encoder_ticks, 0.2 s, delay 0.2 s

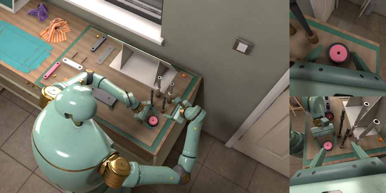R joints 65 40 -35 95 -116 109 80, 527 -151 989, -3 71 -70, 95 24 21, 81. L joints 66 21 -81 106 59 -60 -144, 468 -89 830, 29 -65 -70, -91 -41 0, 95. Torso joints 259. Base. Camera -4 -502 2248, 34 35 -88, 72 -69 0
2785,2498,1647,3134,725,3291,2959,81,2801,2288,1127,3259,2723,1367,415,95,259,0,0,2048

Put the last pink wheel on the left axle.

2785,2498,1647,3134,725,3290,2959,81,2802,2288,1127,3260,2725,1366,416,40,259,0,0,2048
